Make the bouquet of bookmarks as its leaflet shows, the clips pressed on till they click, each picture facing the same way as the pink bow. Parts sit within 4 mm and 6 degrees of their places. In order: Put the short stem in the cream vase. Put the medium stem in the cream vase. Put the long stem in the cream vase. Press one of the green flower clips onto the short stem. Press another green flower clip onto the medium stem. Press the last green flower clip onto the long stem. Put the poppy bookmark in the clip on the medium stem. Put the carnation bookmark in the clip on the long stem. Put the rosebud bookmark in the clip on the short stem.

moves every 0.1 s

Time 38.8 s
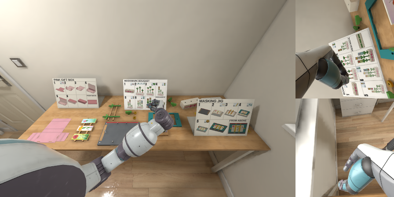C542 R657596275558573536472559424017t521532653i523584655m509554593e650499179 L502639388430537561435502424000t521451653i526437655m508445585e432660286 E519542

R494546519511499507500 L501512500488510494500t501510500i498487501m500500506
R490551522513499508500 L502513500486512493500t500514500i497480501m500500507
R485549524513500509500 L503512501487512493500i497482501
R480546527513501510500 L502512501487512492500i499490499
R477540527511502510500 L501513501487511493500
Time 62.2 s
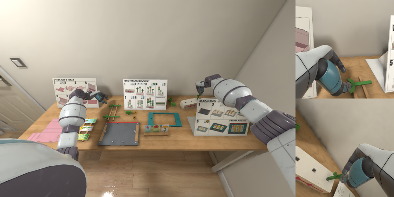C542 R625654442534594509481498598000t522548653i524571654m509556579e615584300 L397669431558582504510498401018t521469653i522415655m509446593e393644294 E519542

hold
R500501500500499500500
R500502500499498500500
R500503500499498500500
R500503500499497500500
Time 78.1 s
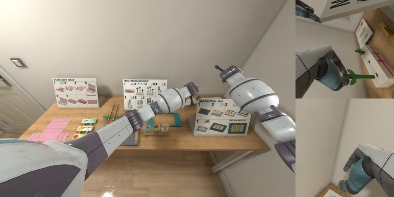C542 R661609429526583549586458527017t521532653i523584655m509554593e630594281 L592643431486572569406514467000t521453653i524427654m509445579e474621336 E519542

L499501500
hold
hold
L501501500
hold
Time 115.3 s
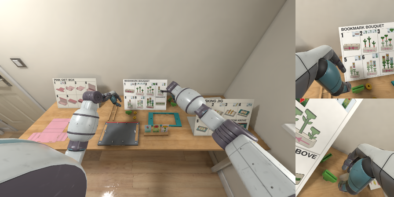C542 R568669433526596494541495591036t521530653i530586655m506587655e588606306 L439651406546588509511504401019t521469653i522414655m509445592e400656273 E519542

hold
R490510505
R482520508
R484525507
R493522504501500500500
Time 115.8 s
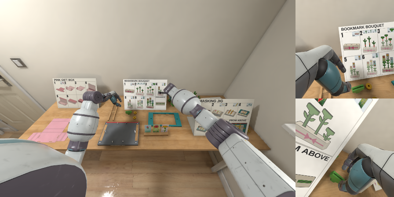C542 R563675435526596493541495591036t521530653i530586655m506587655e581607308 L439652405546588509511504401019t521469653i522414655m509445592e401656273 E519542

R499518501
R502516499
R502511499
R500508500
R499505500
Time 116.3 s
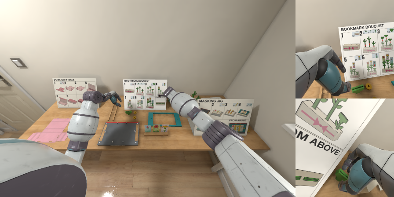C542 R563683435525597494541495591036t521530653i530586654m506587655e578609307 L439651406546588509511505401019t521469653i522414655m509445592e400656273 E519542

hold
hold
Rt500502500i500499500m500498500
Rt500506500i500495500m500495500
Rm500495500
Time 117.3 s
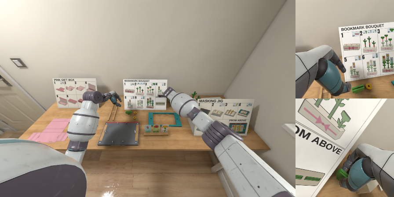C542 R563683435525597494541494591016t522540653i530576655m506576655e578610307 L439651406546588509511505401019t521469653i522414655m509445592e401656273 E519542

Rt500505500i500495500m500495500
Rt500501500i500499500m500499500
Rt501514495i500492497m500496498
Rt503528489i499483493m500492495
R500499500t504536484i499477490m500488494
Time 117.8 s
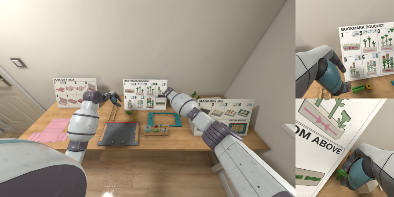C542 R563683435525597494541495591011t522543653i530574654m506574654e578610307 L439652406546588509511505401019t521469653i522414655m509445592e401656273 E519542

R500495500
R500491500i500476490m501488495
R500486500e506493501
R500482500t504534485e507491502
R501478500e508491502
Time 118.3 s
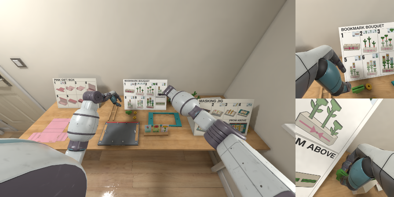C542 R563678435526597495541494591010t522543653i533573654m506574655e581608308 L439651406546588509511505401019t521469653i522414655m509445592e401656273 E519542

R500480500
R500487500
hold
hold
hold
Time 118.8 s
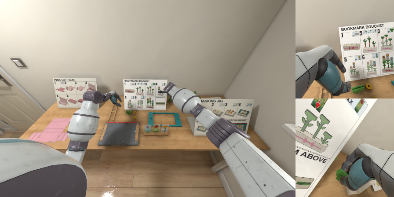C542 R563672435526597494541494591010t522543653i533572654m506574655e583606308 L439652406546588509511505401019t521469653i522414655m509445592e401656273 E519542

R504478501500496500500t505535485m500486494
R509457501500492500500
R514445501501489500500
R516448499500488500500e534481494
R518450500500487500500e534479494
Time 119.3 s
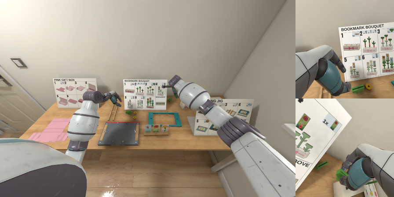C542 R568653436527596499527493596010t522543653i533572654m506574655e595600306 L439652406546588509511505401019t521469653i522414655m509445592e401656273 E519542

R518448502501487500500e532477494
R521449502500487500500
R525452502500487500500
R533456503500487501500
R539464503501487501500
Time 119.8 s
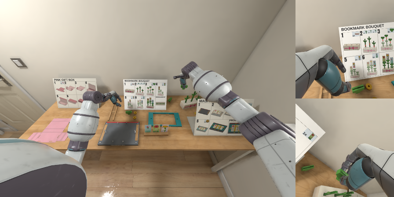C542 R580627437527596507503492600010t522543653i533572654m506574655e610589302 L439652406546588509511505401019t521469653i522414655m509445592e401656273 E519542

R546475505501487500500
R551488505501487500500e523487488
R553501506500488500500e520491488
R552510506501490501500e514496490
R547524505500494501500
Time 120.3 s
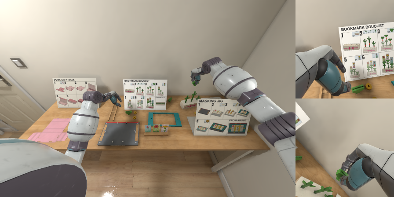C542 R605623440524596514481491598010t522543653i533572654m506574655e620583297 L439652406546588509511504401019t521469653i522414655m509445592e401656273 E519542

R543530505t506535485
R535539504
R529545503
R521548502
R514548501
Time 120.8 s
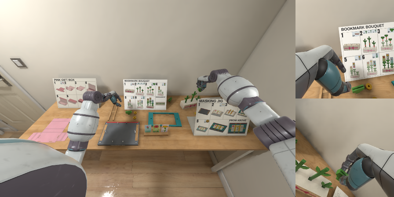C542 R623643442523596514480491598010t522543653i533573654m506574655e617589297 L439652406546588509511505401019t521469653i522414655m509445592e401656273 E519542

R506532501
R501512500501500499500
hold
hold
hold
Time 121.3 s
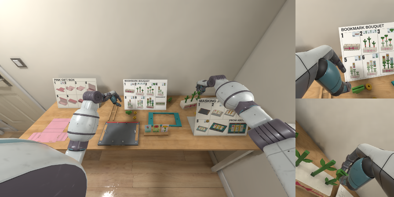C542 R625651442524596515480490597010t522543653i533573654m506574655e615592297 L439652406546588509511505401019t521469653i522414655m509445592e401656273 E519542

hold
R501500501
Ri496476489m501486493
hold
R500500500
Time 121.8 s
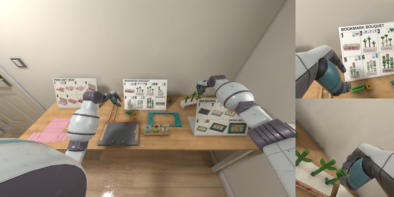C542 R625651442524596515480490597009t522543653i530573654m506573654e615592297 L439652406546588509511505401019t521469653i522414655m509445592e401656273 E519542

Rt506535485i500477490m500488494
hold
R500500500499497500500
R499500500497493501500
R499501500495491501500i498476489
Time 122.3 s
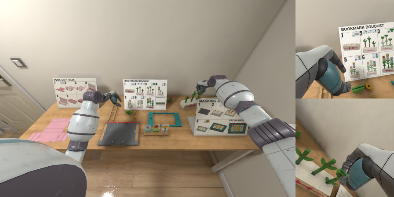C542 R625651442523596514475492597009t523543653i531573654m506573654e614591298 L439652406546588509511505401019t521469653i522414655m509445592e401656273 E519542

R499503500495491500500
R500504499497494500500
R500502499498497501500
hold
R500498501500500500500
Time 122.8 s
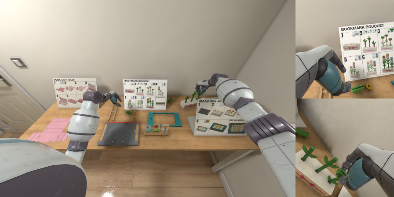C542 R625652442521597511466497594009t523543653i532573654m506573654e611589301 L439652406546588509511505401019t521469653i522414655m509445592e401656273 E519542

R500500500
hold
hold
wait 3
R500499500
hold
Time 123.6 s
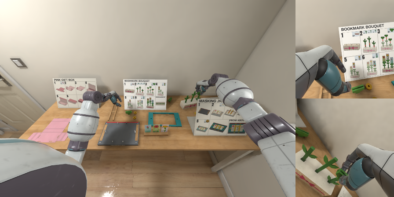C542 R625652442522597511466497594009t523543653i532573654m506573654e611589301 L439652406546588509511505401019t521469653i522414655m509445592e401656273 E519542

hold
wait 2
R500502500500502499500t504535484i497476489
R501503501500503499500
R501504501500504499500
R501503501500503499500
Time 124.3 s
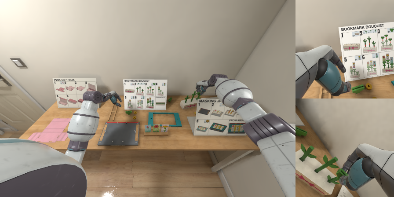C542 R625653442523597510470497595009t522543653i529573654m506572654e611589301 L439652406546588509511505401019t521469653i522414655m509445592e401656273 E519542

R500505501500502500500
R500506500500501500500
R500506500
R500506500
R500506500
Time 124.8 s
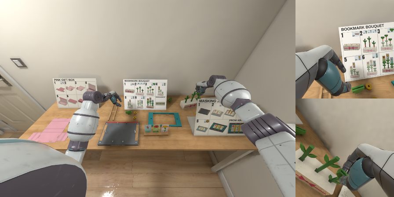C542 R625656442523597510472497596009t522543653i529573654m506572654e610590302 L439652406546588509511505401019t521469653i522414655m509445592e401656273 E519542

R501508500
R501507500
R500506500t504535485i500476490
R500507500
R500507501
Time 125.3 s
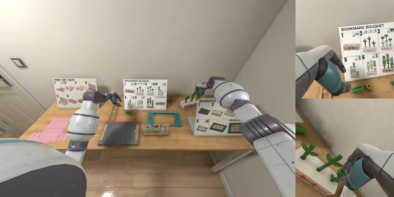C542 R625658442523597510472497596009t522543653i527573654m505573654e609591302 L439652406546588509511505401019t521469653i522414655m509445592e401656274 E519542

hold
hold
hold
hold
Lt500501500i500499500m500500501
Lt500509502i501489502m499501511
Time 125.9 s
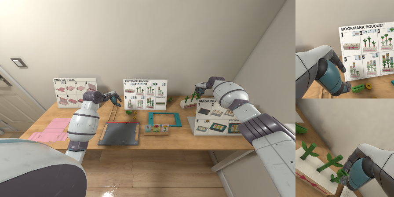C542 R625658443523597510472497596009t521543653i527573654m505573654e608591303 L439652406546588509511505401020t521470653i523413655m509446593e401656274 E519542

Lt500525502i500475502m498485539
Rt504534485i502477490 Lt501533500i502465499m497459555
Lt501531497i505470496m498435545
Lt500522496i507482496m499445521
Li505492498m500465504
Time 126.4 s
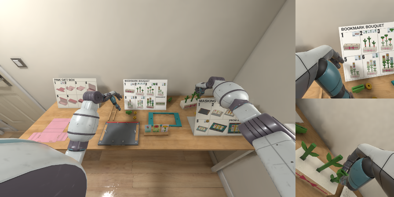C542 R625658443523597510472497596009t521543653i529573654m506573654e609591303 L439652406546588509511505401114t522510652i529372654m506381655e401656274 E519542

Lm500483500
Lt500502500m500492500
hold
hold
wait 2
R501501501
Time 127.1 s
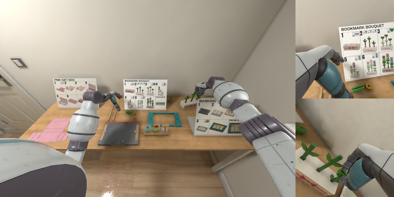C542 R625658443523597510472497596009t521543653i529573654m506573654e609591303 L439652406546588509511505401119t521514652i530370653m506370655e401656274 E519542

hold
hold
hold
R500502500
R500500500
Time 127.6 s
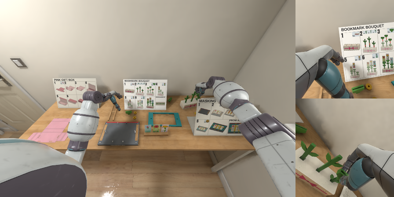C542 R625658443523597510472497596009t521543653i529573654m506573654e609591303 L439651406546588509511505401119t521514652i530370653m506370655e401656273 E519542

hold
hold
hold
Rt502530488i500479491m501490495
Rt501513496i500491497m501496498
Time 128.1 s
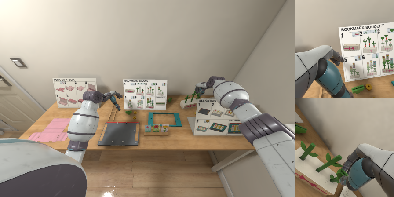C542 R625658443523597510472497596010t521543653i530573654m506574654e609591302 L439651406546588509511505401119t521514652i530370653m506370655e401656273 E519542

Rt500499500i499500500m499500500
Ri499501500m499500500
Rm500501500
Rt500500499i500501500
Rt500499500i500502500m500502500
Rt500494500i500506500m500506500
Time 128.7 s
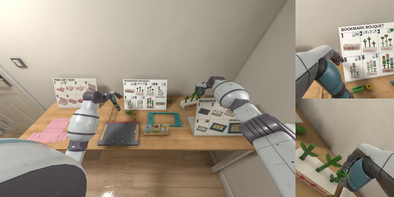C542 R625658443523597510472497596015t521540653i529576655m506576654e609591302 L439651406546588509511505401119t521514652i530370653m506370655e401656273 E519542

Rt500490500i500510500m500509500
Rt500490500i500509500m500509500
Rt500494500i500505500
hold
L500502500t500499500i500505501m500501500
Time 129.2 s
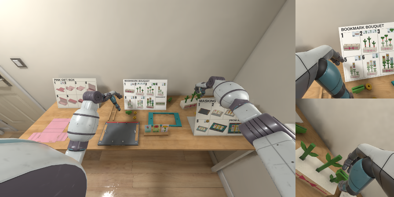C542 R625658443523597510472497596036t521530653i530586655m506586654e609591302 L439652406546588509511505401119t521514652i530370653m506370655e401656273 E519542

R501498499 L500518501t500496501i500508501m500504500
R502494498500501500500 L500539502500499499500t500493501i500510501m500508500
R502484496501503501500 L500552501t500491501i500510500m500510500
R503473495502504501500 L500552501t500489500i500510500m500511500
R513464493504508502500 L500535501t500489500i500510500m500511500
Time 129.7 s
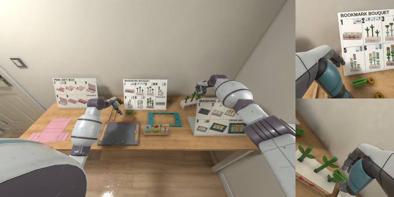C542 R626651441523597510475496597036t521529653i530586655m506586654e614590299 L439670407547588509512504401099t522503653i530386655m506381654e404659267 E519542

R522461491507512504500 L500516499t500489500i500510500m500511500
R529462489508515506500 Lt500490500i500511500m500511500
R532464488508516506500 Lt500489500i500511500m500510500
R533465489508516505500 Lt500489500i500511500m500510500
R533465489509516505500e522496479 Lt500489500i500511500m500511500
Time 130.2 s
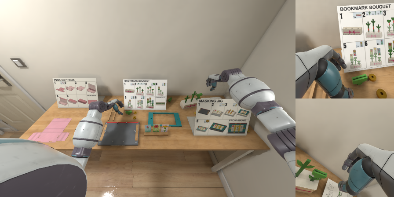C542 R639633437519597517499483598036t521529653i530586655m506586654e627589288 L439674407547588510512505401069t522488653i530401655m506397654e404659266 E519542

R533466489509515505500e520495481 Lt500490500i500511500m500511500
R535466489509515504500e517496483 Lt500491500i500505500m500511500
R535467489508516504500e514497485 Lt500491500i500504500m500505500
R534468489508516505500 Lt500498500m500505500
R524478492506511503500 Lt500497500
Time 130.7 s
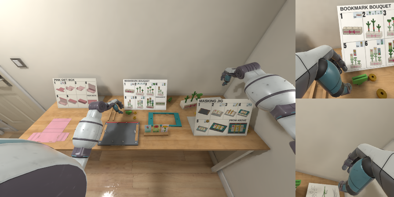C542 R657615431517595527529469591036t521529653i530586655m506586654e636587279 L439674406547588510512505401041t522473653i529413655m506411655e404659266 E519542

R509491497 Lt500499500i500502500m500501500
Lt500494499i500504499m500502499
R499501501 Lt500499500i501500500m500501500
Lt500499500i500498500
hold
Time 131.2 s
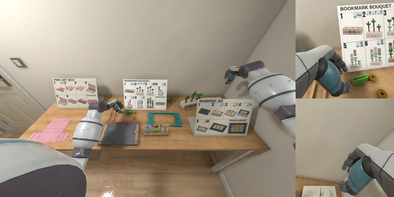C542 R661611430517594530535466587036t521529653i530586655m506586654e637587277 L439674406547588510512505401035t522470653i530415654m506414654e405659266 E519542

L507500500i500499500
L524502502500500501500
L536506504
L531512503m500499500
L519516502
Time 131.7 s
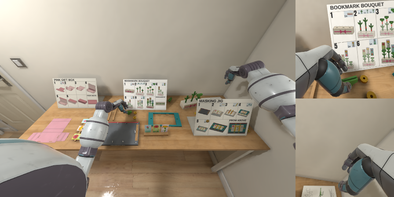C542 R661611430517594530535466587036t521529653i530586655m506586654e636587278 L450676407546588510512505401036t522470653i530414654m506414654e411661267 E519542

L508516501
L503515500
L501513500
L502509500
hold
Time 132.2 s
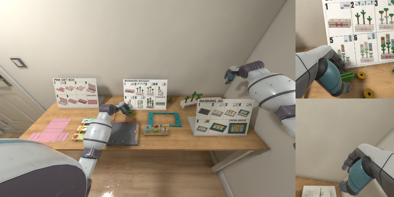C542 R661611430517594530535466587036t521529653i530586655m506586654e637587278 L453683408546588510512505401036t522470653i530414654m506413655e413662266 E519542

hold
Lm500501500
Lt500496500i500504500m500505500
hold
Lt500496500i500504500m500505500
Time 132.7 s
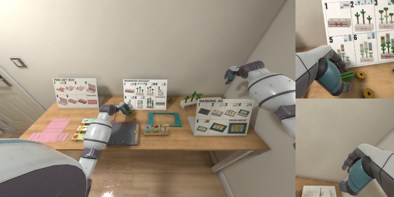C542 R661611430517594530535466587036t521529653i530586655m506586654e637587278 L453683408546588510512505401030t522467653i530417654m506417655e414662266 E519542

Lt500496500i500505500m500505500
Lm500505500
Lt500497500i500505500m500505500
Lt500496500i500505500m500505500
Li500505500m500505500
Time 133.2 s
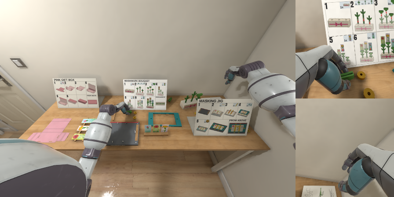C542 R661611430517594530535466587036t521529653i530586655m506586654e636587278 L453683408546588510512505401018t522462653i530424655m506425655e413662266 E519542

Lt499496500i500505500m500505500
Lt499496500i500505500m500505500
Lt500497499i500502499m500501499
Lt502483494i500510496m500505497
Lt503469488i499518492m501509495
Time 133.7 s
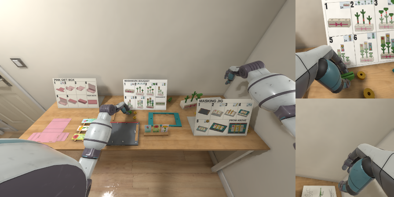C542 R661611430517594530535466587036t521529653i530586655m506586654e636587278 L453683408546588510512505401013t522461653i530427655m506428655e413662266 E519542

Lt504465485i499522490m501512494
L500497501
L500493500t504466486i500523490m500513494
L500487500e501499503
L500482500e500499504
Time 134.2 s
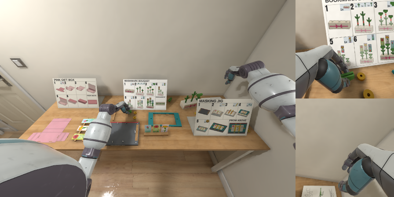C542 R661611430517594530535466587036t521529653i530586655m506586654e636587278 L453681408546588510512505401010t522458653i533429654m505428654e413662266 E519542

L500478500500501500500e499498506
L500479500i495520491e497498506
L500485500
L500494500
hold
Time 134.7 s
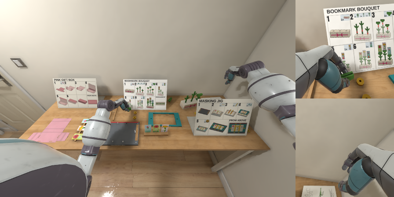C542 R661611430517594530535466587036t521529653i530586655m506586654e636587278 L453673408546588510511505401009t521458653i528428654m505429654e413661269 E519542

hold
L511480503500499500500
L522462505
L532453508
L536459508500499500500
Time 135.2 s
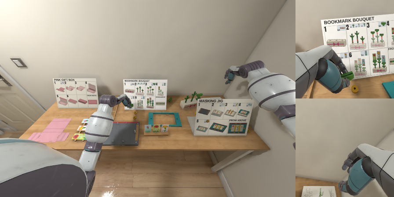C542 R661610430517594530535466587036t521529653i530586655m506586654e637587278 L461660410546588510512505401009t521458653i528428654m505429654e417661276 E519542

L539461509500498500500
L540462509
L543465510500499500500
L545469511
L548474512500499500500
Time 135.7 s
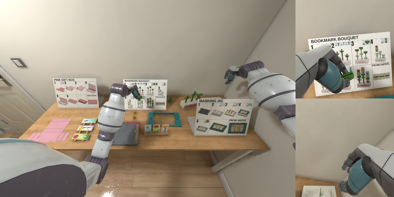C542 R661611430517594530535466587036t521529653i530586655m506586654e636587278 L482641415546588511515505401009t521458653i528428654m505429654e430658291 E519542

L550478512e517488530
L552484512500499500500e515487529
L552487513500498500500e514486528
L554491513e516486527
L554493513501499500500e512484527
